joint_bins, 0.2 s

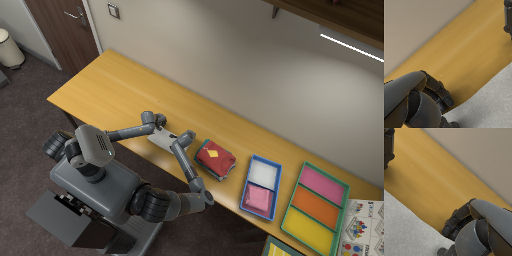R joints 30 38 -57 97 18 -61 60, 575 -108 840, -7 1 -100, 99 8 -7, 22, tips 17 29 122, 25 66 124, 6 70 124, -14 66 121. L joints 19 22 -41 93 7 -67 45, 576 93 839, -7 -2 -100, -100 7 7, 27, tips 17 -26 123, 25 -69 124, 6 -70 124, -14 -68 121. Torso joints 738. Base. Camera -33 -331 2115, 48 16 -86, 49 -86 11

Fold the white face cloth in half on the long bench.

124 130 128 132 122 130 131 33 129 135 126 128 123 127 128 126 127 128 126 128 125 129 127 131 124 129 130 30 128 122 127 127 132 128 128 131 128 128 130 128 128 128 128 128
